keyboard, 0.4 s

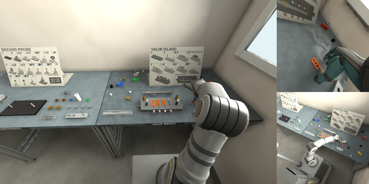R 404 532 456, -1 100 0, 93 1 38, 22, tips 13 16 91, 14 63 92, 5 37 62. Base. Camera 551, 0 69 72, 100 0 0

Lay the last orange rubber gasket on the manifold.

> f14 s1
